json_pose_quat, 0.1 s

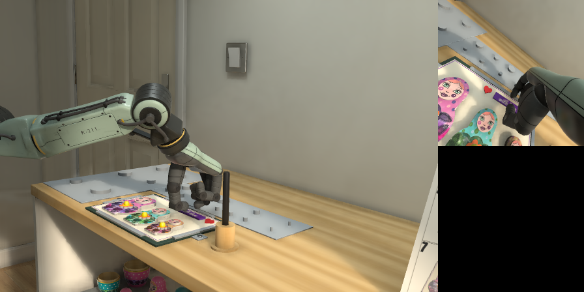R 428 -556 816, -2 3 -100, 94 -33 -3, 7, tips 22 37 128, 24 75 131, 8 52 86, -13 49 77. Camera -414 -1090 1140, 86 48 -18, 49 -87 3
{"arm": {"position": [0.428, -0.556, 0.816], "rotation": [0.017, -0.816, -0.578, 0.002], "gripper": 0.007, "thumb": [0.022, 0.037, 0.128], "index": [0.024, 0.075, 0.131], "middle": [0.008, 0.052, 0.086], "ring": [-0.013, 0.049, 0.077]}}

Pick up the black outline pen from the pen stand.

{"arm": {"position": [0.428, -0.556, 0.815], "middle": [0.008, 0.052, 0.089], "ring": [-0.013, 0.048, 0.079]}}
